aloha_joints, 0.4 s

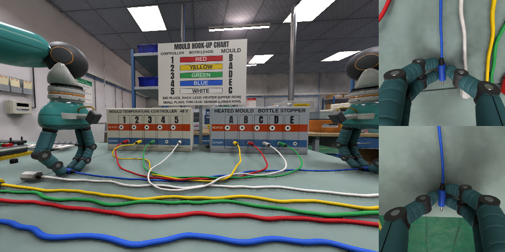R joints 97 93 -68 101 96 -85 28, 506 -400 17, 1 -5 -100, 100 7 0, 8, tips 0 -13 146, 12 13 146, -12 12 147. L joints 105 91 -73 121 95 -84 43, 447 300 17, 1 5 -100, -98 20 0, 8, tips 0 14 146, 12 -13 146, -12 -12 147. Torso joints 354. Base. Camera 182 6 124, 100 6 -5, 6 -100 0
[1.824, 1.591, -1.283, 2.113, 1.664, -1.475, 0.755, 0.07, 0.000, 0.014, 0.146, 0.012, -0.013, 0.146, -0.012, -0.012, 0.147, 1.695, 1.625, -1.192, 1.764, 1.671, -1.487, 0.487, 0.07, 0.000, -0.013, 0.146, 0.012, 0.013, 0.146, -0.012, 0.012, 0.147, 0.354, 0.000, 0.000, 0.000]

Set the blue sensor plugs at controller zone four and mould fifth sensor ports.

[1.821, 1.585, -1.286, 2.111, 1.659, -1.474, 0.758, 0.00, 0.000, 0.007, 0.143, 0.012, -0.009, 0.145, -0.012, -0.006, 0.144, 1.692, 1.622, -1.195, 1.764, 1.669, -1.488, 0.488, 0.00, 0.000, -0.006, 0.143, 0.012, 0.008, 0.145, -0.012, 0.006, 0.145, 0.354, 0.000, 0.000, 0.000]
